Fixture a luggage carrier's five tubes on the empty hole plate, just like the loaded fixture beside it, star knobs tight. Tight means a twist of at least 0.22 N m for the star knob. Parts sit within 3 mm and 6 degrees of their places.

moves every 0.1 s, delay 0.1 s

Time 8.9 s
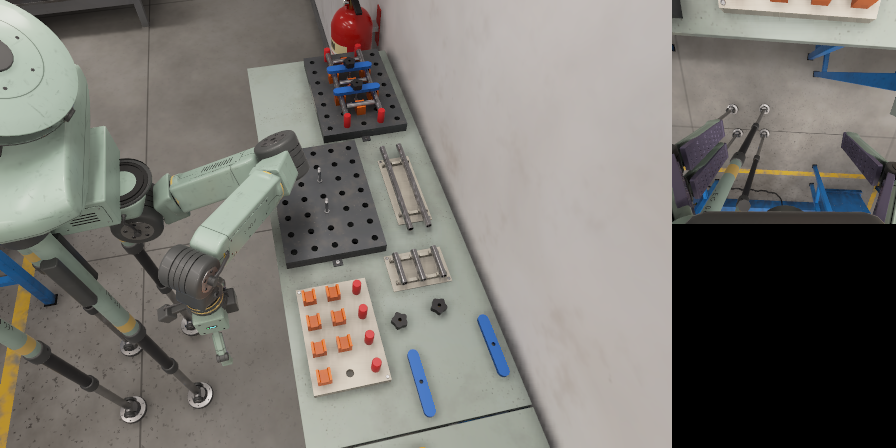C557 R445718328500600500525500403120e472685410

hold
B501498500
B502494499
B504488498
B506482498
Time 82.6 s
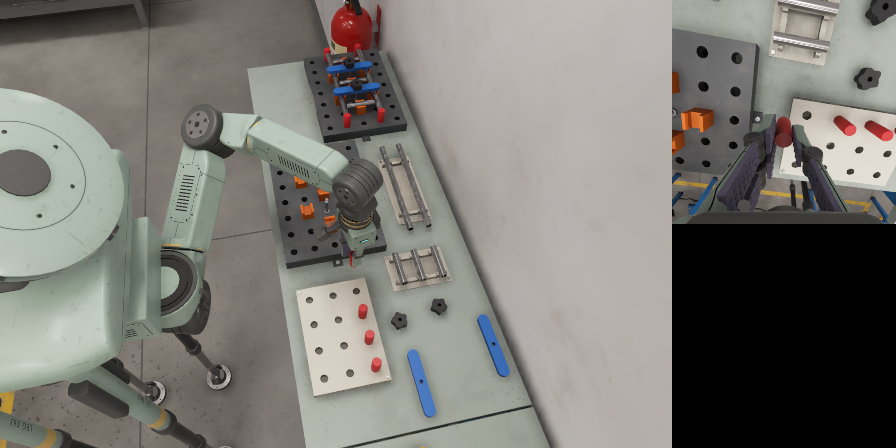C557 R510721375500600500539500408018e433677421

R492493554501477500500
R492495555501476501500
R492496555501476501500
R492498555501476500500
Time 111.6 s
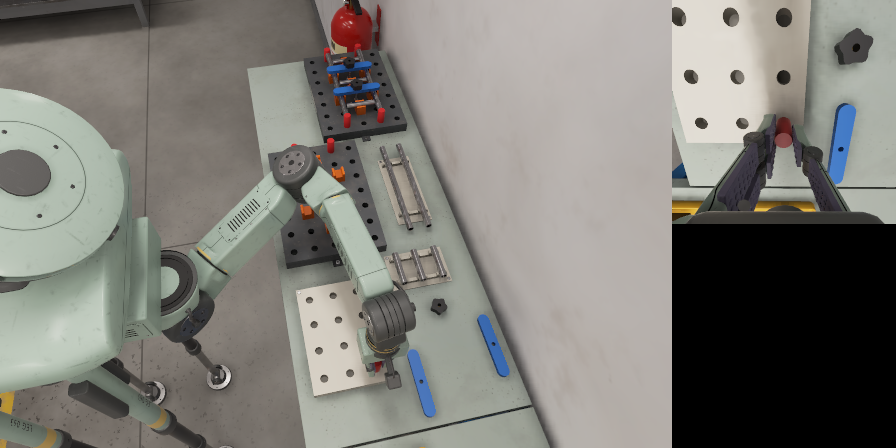C557 R521736317500600500598500520018e483686399

R500478501
R498473504
R493474515
R487478528
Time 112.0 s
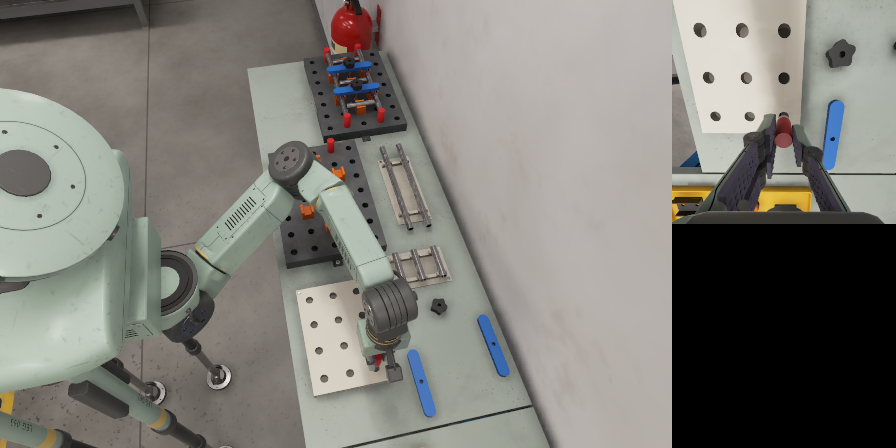C557 R520726319500600500598500520018e481682398

R482483539
R478488545
R477493548
R477496548
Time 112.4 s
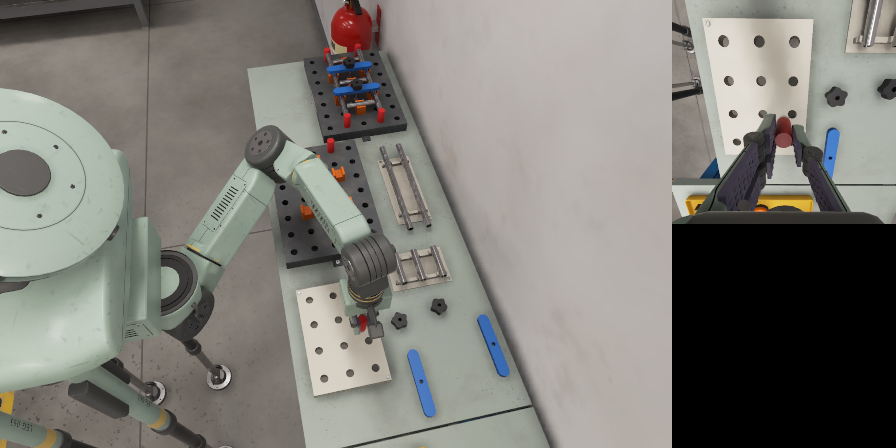C557 R511719339501600500598499520018e464684413

R477499547e450502525
R477500549e444498522
R476501549e441497517
R477503547e444501513
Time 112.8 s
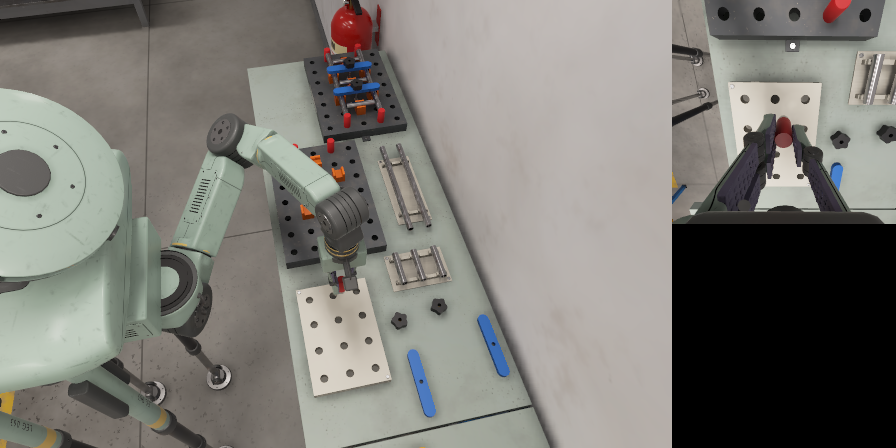C557 R500719360500600500598500520018e440685423

R478505547e444500508
R479506547e446504506
R481507541e452501501
R484508533e461500498
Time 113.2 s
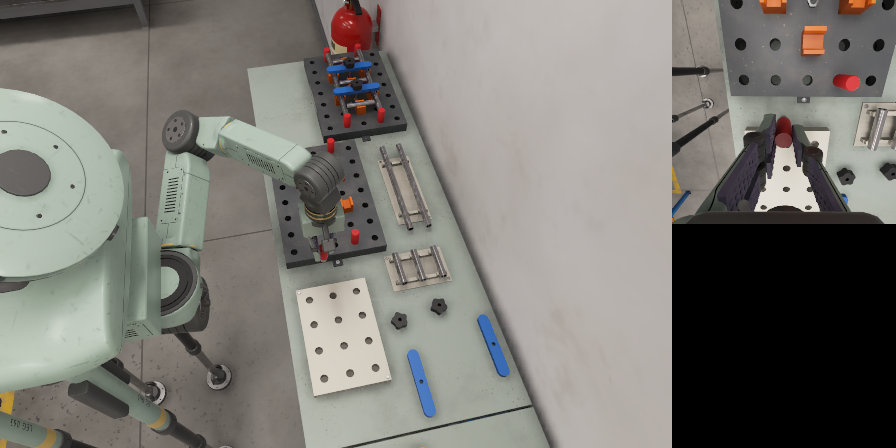C557 R492722378500600499598500520018e422686426

R488510525e473505500
R492511517e484510502
R496511509e490504500
R499509503e493497498
